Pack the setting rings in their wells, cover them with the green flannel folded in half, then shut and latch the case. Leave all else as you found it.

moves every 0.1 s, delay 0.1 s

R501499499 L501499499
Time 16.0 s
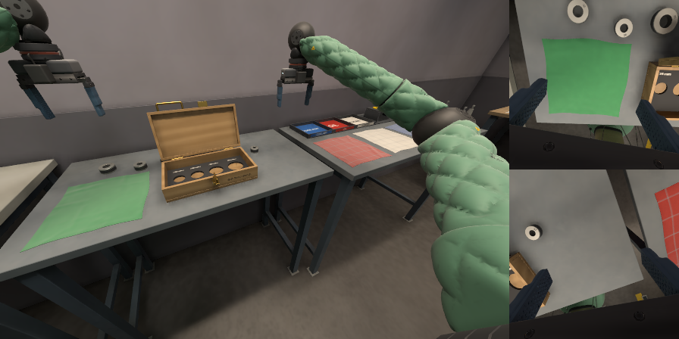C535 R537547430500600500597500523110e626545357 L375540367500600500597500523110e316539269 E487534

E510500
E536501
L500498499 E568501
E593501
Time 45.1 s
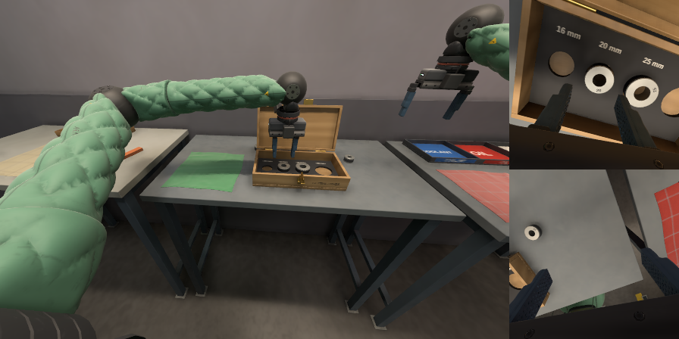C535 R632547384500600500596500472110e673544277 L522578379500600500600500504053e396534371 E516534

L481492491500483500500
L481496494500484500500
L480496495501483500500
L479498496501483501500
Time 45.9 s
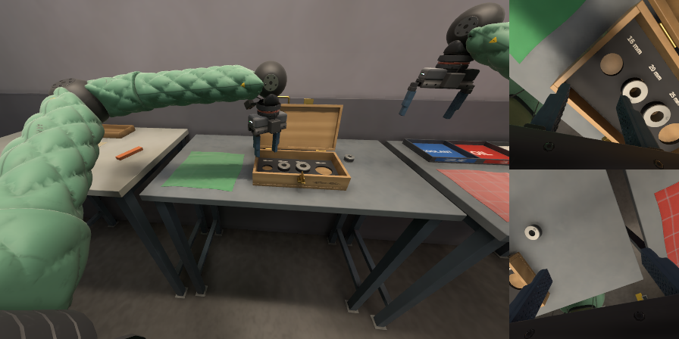C535 R632546384500600500596500472110e673544277 L506573374499600501586501552058e381530364 E516534

L475498500501484500500
L473497501501483501500
L472499502500483501500
L471498504500483501503
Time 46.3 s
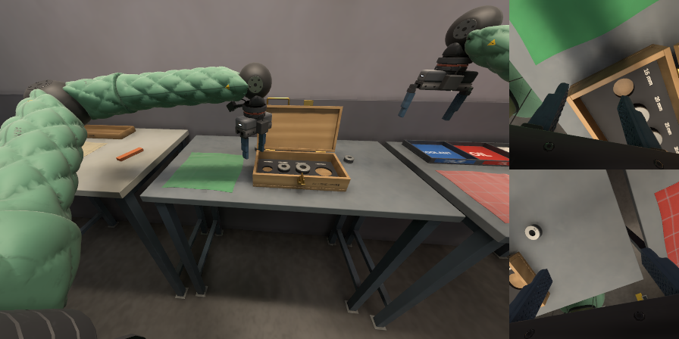C535 R632547384500600500596500472110e674545277 L495574374497600502570500572061e372530359 E516534

L470499505501484501500
L470499505501484500504e479504486
L473499505501486500500
L481498503500491501500
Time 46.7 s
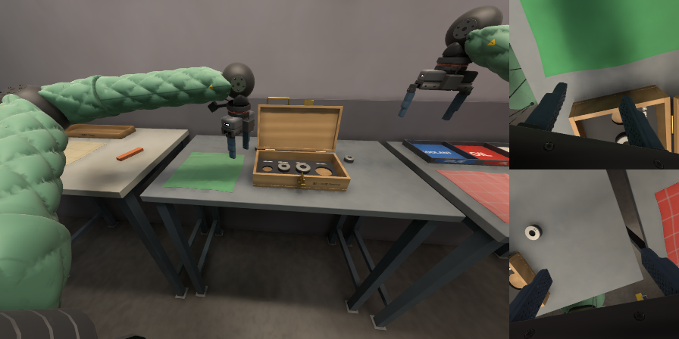C535 R632547384500600500596500472110e674545277 L483574377496600502550500587065e361532352 E516534

L491499501500495501500
L497499500
hold
hold
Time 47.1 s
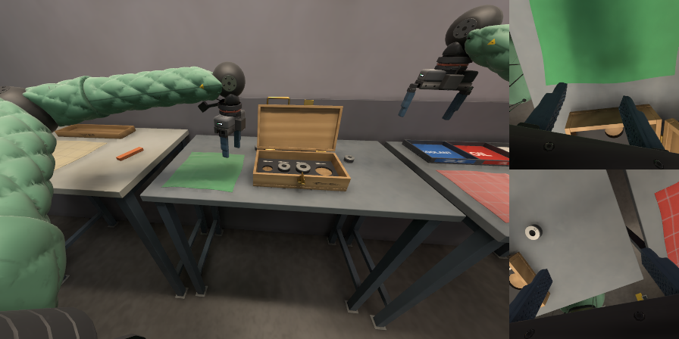C535 R632547384500600499596500472110e674545277 L478574378496600502542500591065e358532350 E516534

hold
hold
hold
L501499499
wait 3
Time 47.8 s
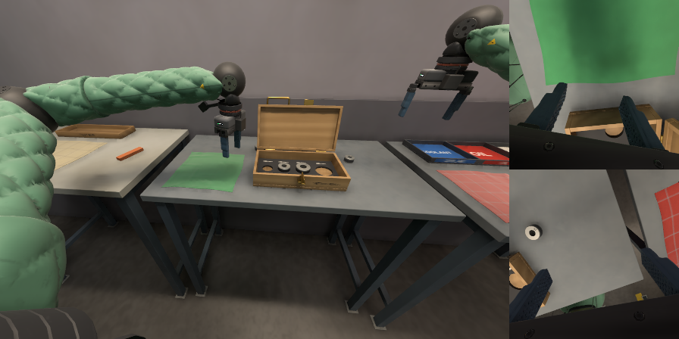C535 R632547384500600499596500472110e674545277 L478574378495600502542500591065e358532350 E516534

R498499499 L497498501500498500500
R497499500500500500497e497495503 L494498505500495500500
R494500501500499500500e497491503 L489499510500490501500
R492500501500499500497e496492505 L484499514500485501500
R488502503500498500500e495490506 L482498516500484501500
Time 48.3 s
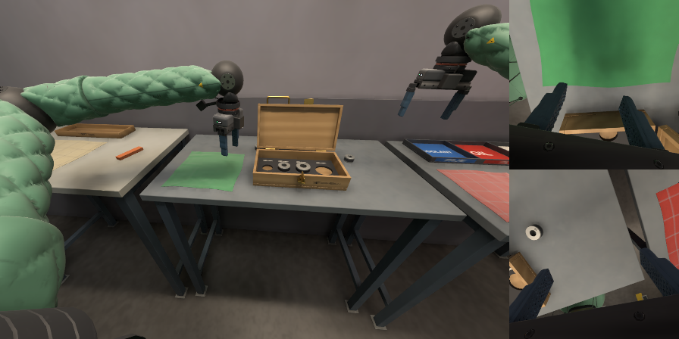C535 R631547385500600499596500473107e674542277 L476573380495600501534501594065e357532349 E516534

R486504504500498500495e494487506 L483500516500484501500
R484503505500497500500e494485506 L485498516500483502500
R484504504500497500496e493486507 L487498515500484502500
R484506504e493486507 L488498515501484501500
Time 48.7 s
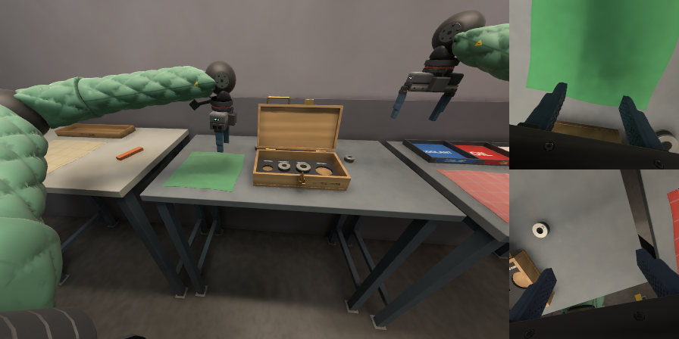C535 R626549387500600499597500476099e673536277 L469574388493600499510502599065e354533347 E516534

R485506504501498500495e493488507 L489500515501484501500
R485506504501497500500e493493509 L491498515500484501500
R486507504500497500496 L493498514500484502500
R487507505500497500500 L494498515500484502500
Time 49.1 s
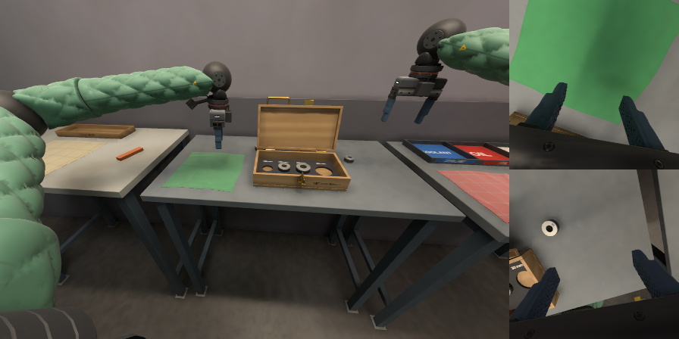C535 R619552389500600500598500480090e671531278 L464574395492600497486502599065e354533346 E516534

R487508505500497500496 L496499515500483501500
R487508504 L498499514500484501500
R487508504500498500495 L500498513501484502500e512496508
R489508504500497501500 L503498512500484502500e513495509
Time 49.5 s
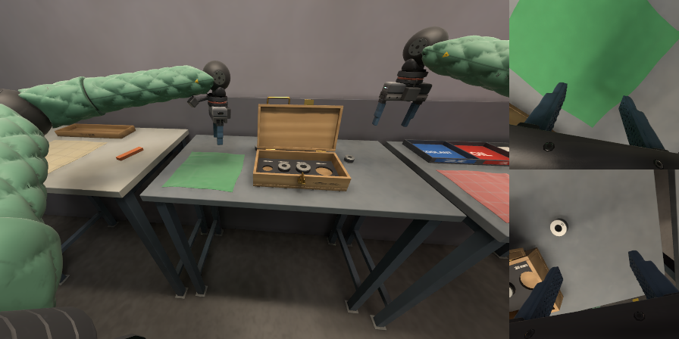C535 R613556391500600499599499483082e669532282 L462574402491599494462502593065e355533347 E516534

R490509504500497501496 L505498512500484501503e514497511
R490509504501497500500 L505499513500484501500
R490510504501497500495 L505500513499484501505
R491510504500498500500 L507500513499484501500
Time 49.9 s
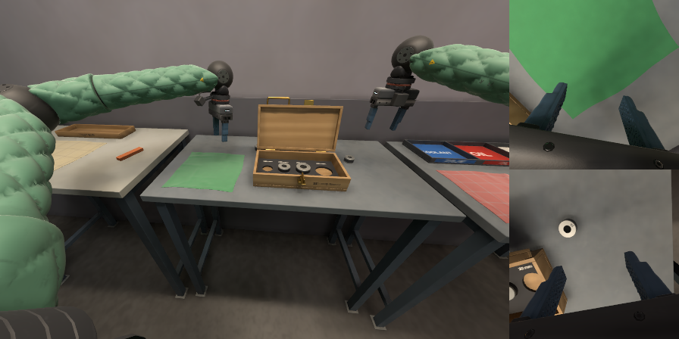C535 R608561394500600499599500488073e667533285 L464574407490599492441501581068e359531350 E516534

R492509504500498500497 L508499513499484501500
R492509503500498500500 L509499513499483501500
R493509503500498500500 L510500513499483501503
R493510503 L511501513500484501500
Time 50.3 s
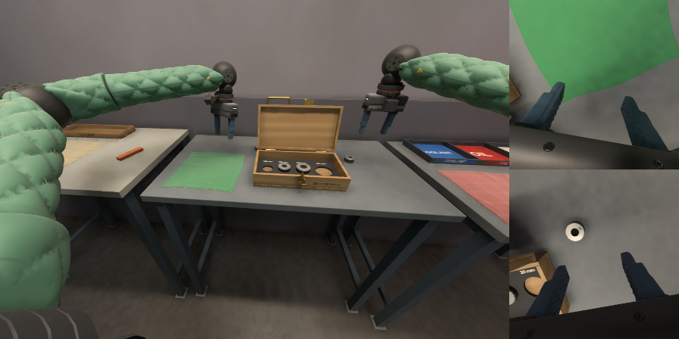C535 R604565396500600499600500491065e666535287 L467575414491599487423502564070e364530354 E516534

R493512503500499500497 L511502513500484501500e520498512
R493513504 L512502513499484501500e520498512
R494513504 L513501513499483500504e521500513
R494512503 L513501513499484500500
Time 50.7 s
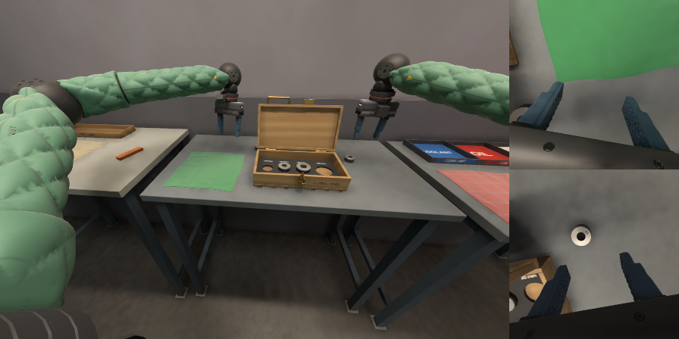C535 R601571398500600499600500492062e664537290 L471576420493598484410501543073e370529357 E516534

R495514503 L513502513499485501500
R495514504e495507508 L517503513500487501500
R496514503501500500497 L521505512500489501500
R496513503501500500507 L529507510499492500500
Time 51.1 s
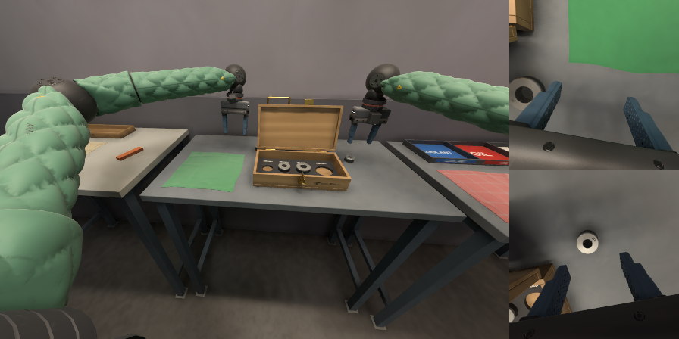C535 R599577400500600499600500492062e663539292 L478578426496598481402501522077e377529361 E516534

R497513502 L539509508499494500500
R498510502 L548511506500495500500
R498507501 L550512504500496500500e548504520
R498505500 L539509502500497500500
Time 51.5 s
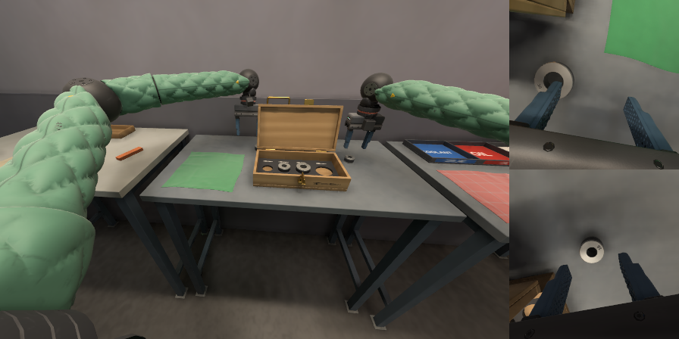C535 R597583401500600500600500492059e663542293 L493582430498598479401500511077e390530367 E516534

R499502500 L524505500500498500500
L510501499
hold
hold
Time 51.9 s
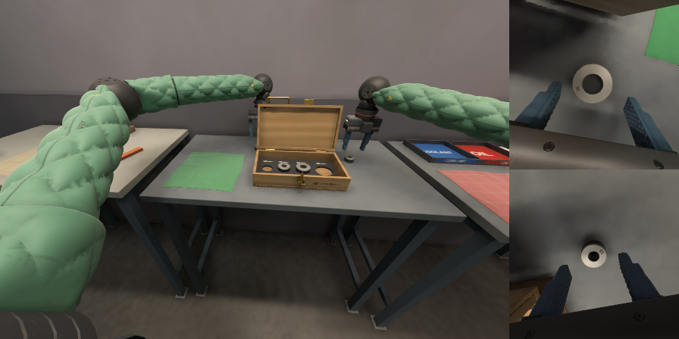C535 R597585402500600500600500492059e662543293 L505585431498598479400500508077e400530371 E516534

hold
hold
hold
R499498498
R499497498
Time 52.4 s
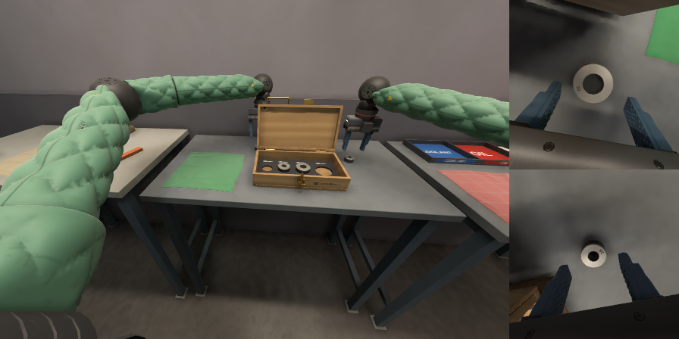C535 R597585402500600500600500492059e662543293 L505585431499598479400500508077e400530371 E516534

hold
hold
hold
L500501499
L500505498
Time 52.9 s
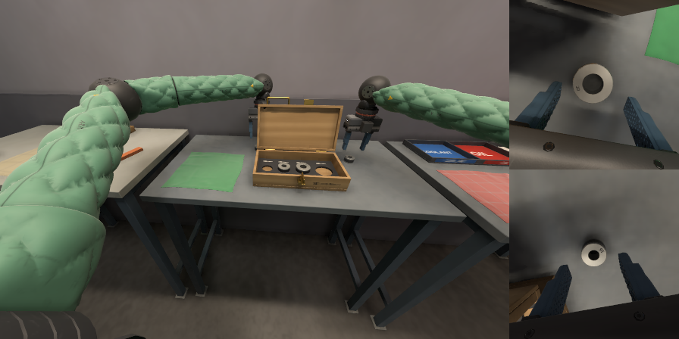C535 R597585402500600500600500492059e662542293 L505585431499598479400500508077e400530371 E516534

L500511496
L500515495501499500503
L500517495
L500516495
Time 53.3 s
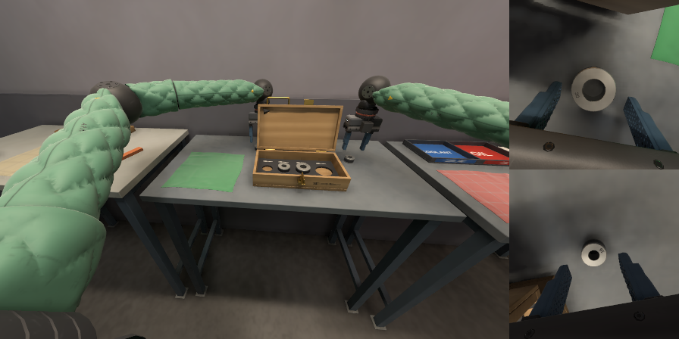C535 R597585402500600500600500492059e662542293 L505591430499598480400500508078e399532371 E516534

L499513496500500500495
L499508497
L500502498
hold
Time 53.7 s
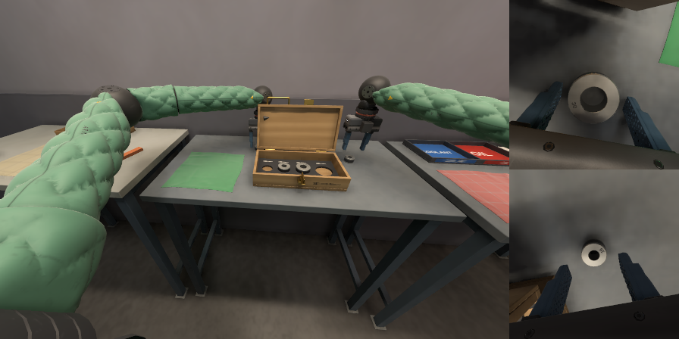C535 R597585402500600500600500492059e662542293 L505596428499598480400500508075e398535371 E516534

L500498499500500500471
hold
hold
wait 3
L499491500
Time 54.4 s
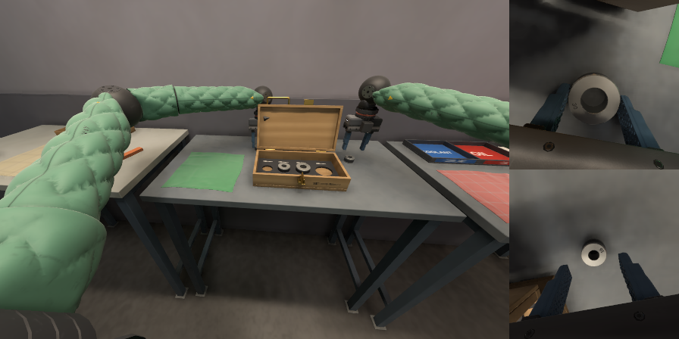C535 R597585402500600500600500492059e662542293 L505596428499598480400500507058e398535372 E516534

L497483501
L490472503501501500500
L481465503500502500500
L467466501500504500500e486491493
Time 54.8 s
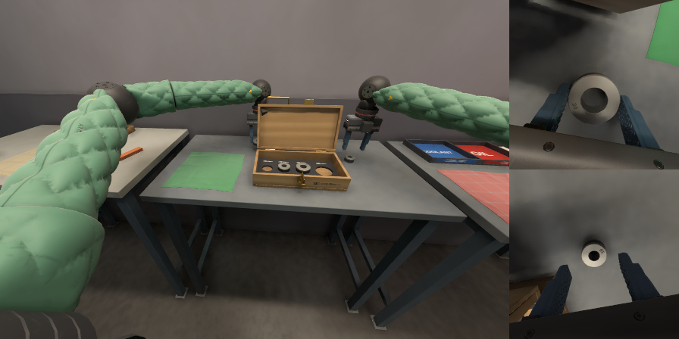C535 R597585402500600500600500492059e662542293 L502589429498598480400500509058e397532370 E516534

L455472498500505500500e476493489
L449479495500505500500e470498487
L453484492500506500500e473502488
L465489489500509500500e480503491
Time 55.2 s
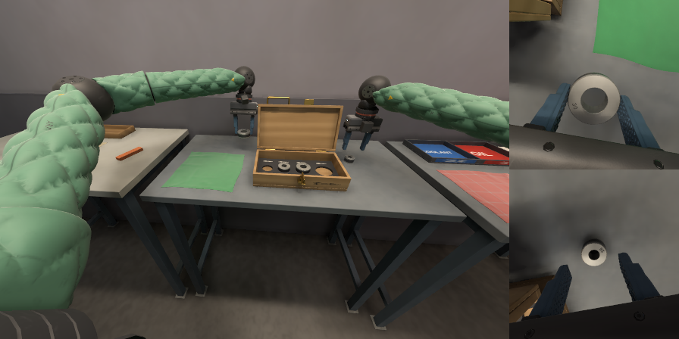C535 R597585402500600500600500492059e662542293 L484579429497598480401500516058e385528365 E516534

L475492485499512501500e486503494
L483493482499515501500e491503496
L485494480500516500500e490503495
L485495479500516500500
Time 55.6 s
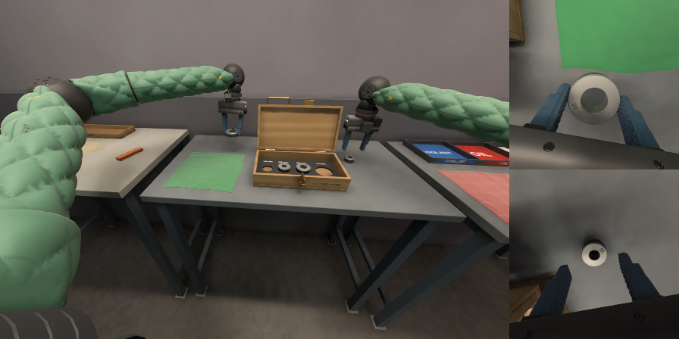C535 R597585402500600500600500492059e662542293 L473576422493598481406500534058e374528359 E516534

L486495478500517500500
L487495478500517500500
L488495478500516501500
L489496478500516501500
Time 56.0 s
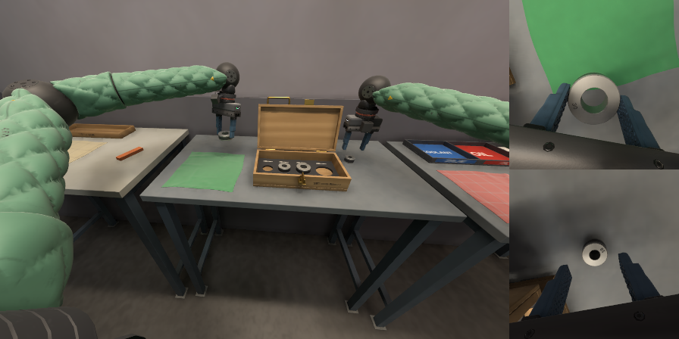C535 R597585402500600500600500492059e663542294 L467575414489598484418500557058e367529355 E516534

L491496478499517500500
L492496478499517500500
L495496479500516500500e496500497
L498496478500517500500e497499497
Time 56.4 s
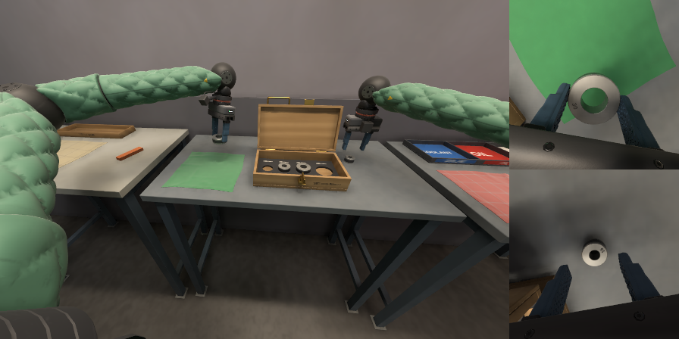C535 R597585402500600500600500492059e663543294 L463575405484598487434500575058e361531351 E516534

L502495476500517500500e499500499
L506496474500517500500e502501502
L510495474500516500500e504499503
L514496473500517500500
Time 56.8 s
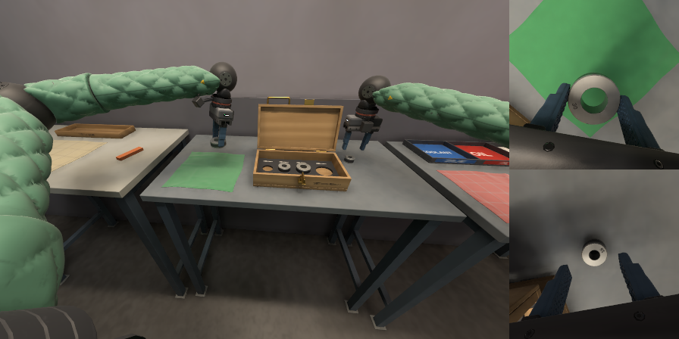C535 R597585402500600500600500492059e663543294 L464574395482598491455500590058e358530349 E516534

L517497474500517500500
L520496475499516501500
L522497477499516501500
L525497480500517500500
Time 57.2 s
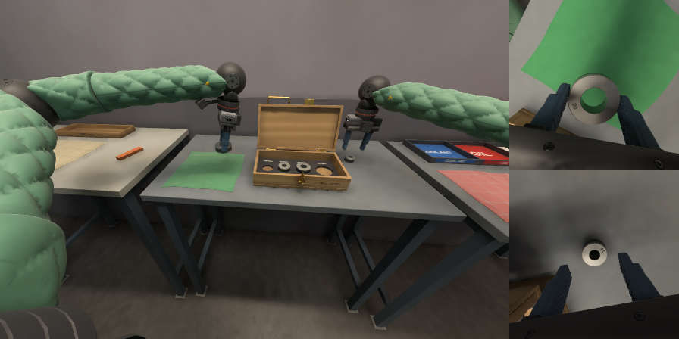C535 R597584402500600500600500492059e662542294 L471573384479598496479500598058e361529350 E516534

L527497483500517500500e522495514
L529497487500517500500e526494516
L532497490500516500500e529495517
L538497492500516500500e535496520
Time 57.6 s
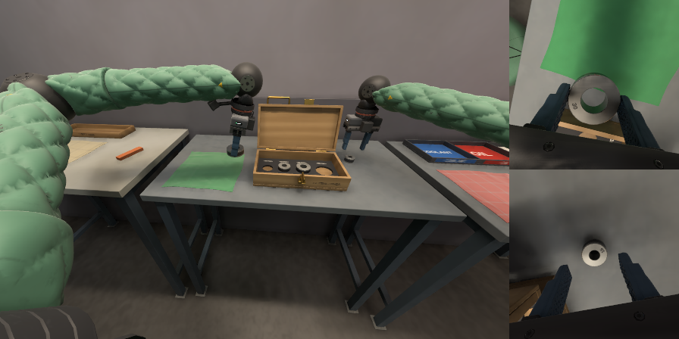C535 R597584402500600500600500492059e662543294 L483573378479598501504500600058e368526355 E516534

L543498493500516500500e541496522
L549498492500517500500e547495523
L551498492500516500500e549496521
L552498494500516500500e551498520
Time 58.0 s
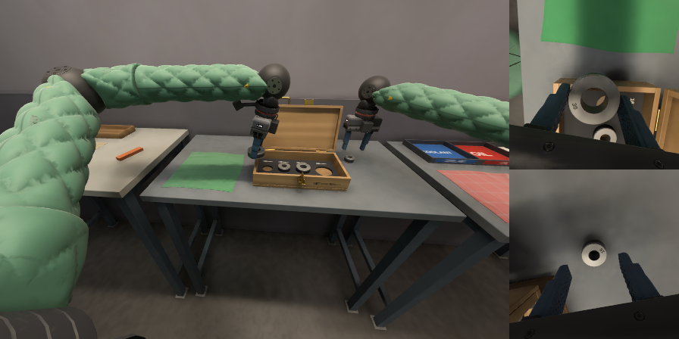C535 R597585402500600500600500492059e662542294 L501573375480598506528500596058e384523363 E516534

L553497495500516499500e552499519
L551497495500516499500e551499516
L548498496501514500500e549501513
L547501498501511500500e549503512
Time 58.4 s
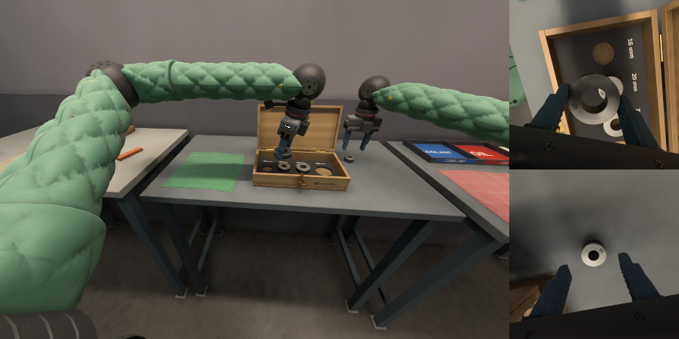C535 R597585402500600500600500492059e662542294 L524573373482598510550500587058e405520370 E516534

L546504500500507500500e547505511
L544507503500505499500e546507509
L544510505500504499500e546510508
L544513508500504499500e546512507
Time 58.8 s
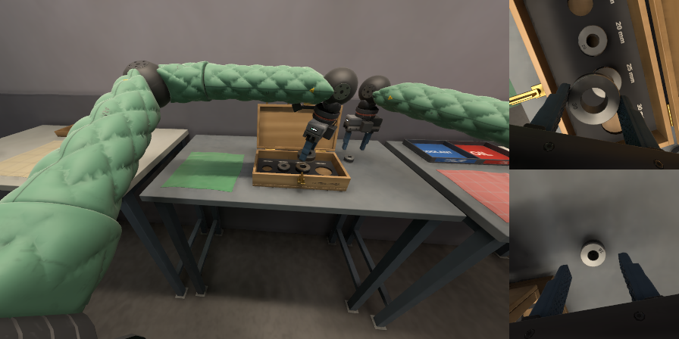C535 R597585402500600500600500492059e662542294 L544576374483598512559500581058e425520374 E516534

L541514508501504500500
L530510507501503500500
L518505504500502499500
L506501502500501499500
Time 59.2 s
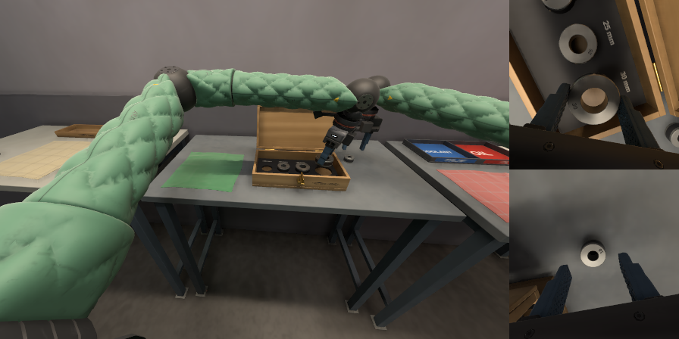C535 R596585402500600500600500492059e661542294 L559582377483598513563500577058e441524375 E516534

hold
L499497500
hold
hold
